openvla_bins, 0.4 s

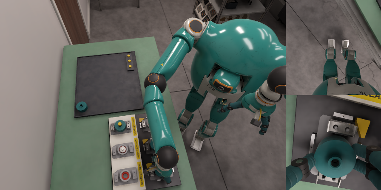R 79 328 812, -1 52 85, -42 -78 47, 45, tips 0 -30 145, 12 31 146, -12 32 146. L 353 87 665, -1 53 85, -87 -42 26, 126, tips 0 75 145, 12 -74 147, -12 -74 147. Base. Camera 916, 1 -53 -85

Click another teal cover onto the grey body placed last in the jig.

128 129 130 128 128 128 61 128 112 135 128 142 133 128 143 133 128 128 128 128 128 128 255 128 128 128 128 128 128 128 128 128 128 128 128
